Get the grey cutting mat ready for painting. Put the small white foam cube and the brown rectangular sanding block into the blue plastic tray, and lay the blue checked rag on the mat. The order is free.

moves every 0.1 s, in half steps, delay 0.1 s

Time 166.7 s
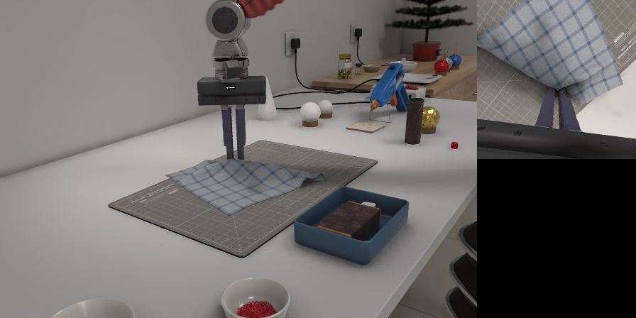C519 R496578468500600500401500510014

hold
R500494500
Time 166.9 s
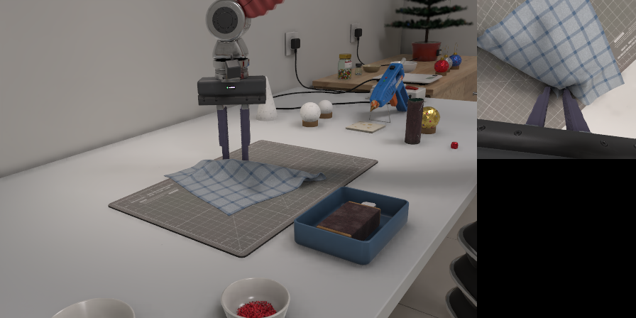C519 R496578468500600500401500510028

R500476504
R500456506500502500500
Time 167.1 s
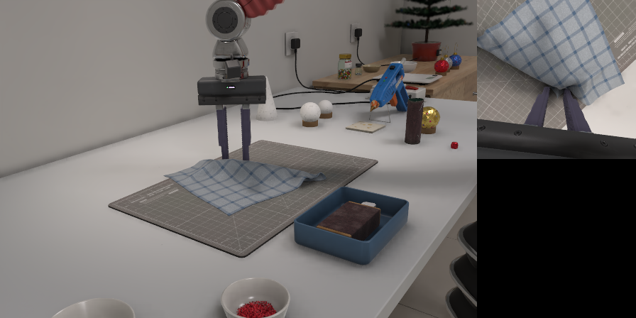C519 R496578468500600500401500510030

R498438500498510502500
R492432488496518502500
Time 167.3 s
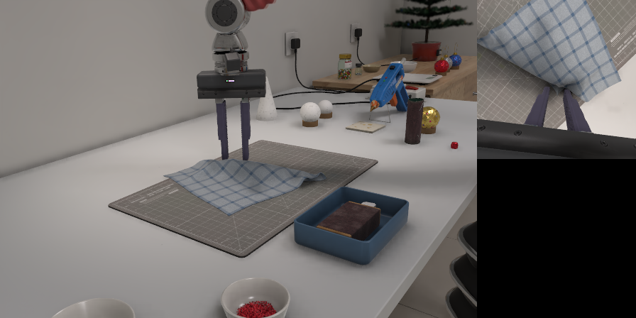C519 R496575469500600500401500510030

R487446474496526502500
R483468463496532502500
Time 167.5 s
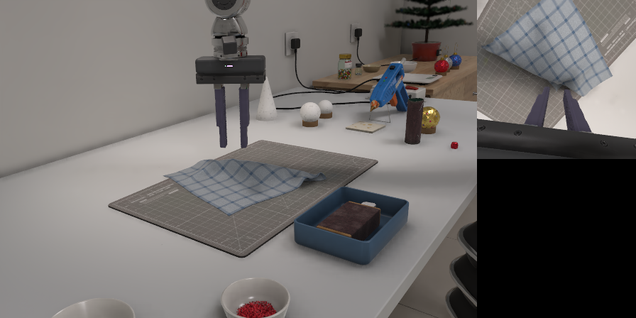C519 R495566468499600499402499517030

R481484459494534502500
R481494459494534502500
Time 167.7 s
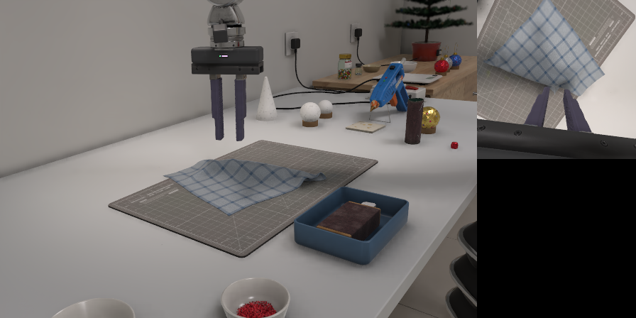C519 R493563464498600498404499529030

R481498461494534502500
R481496461494536504500
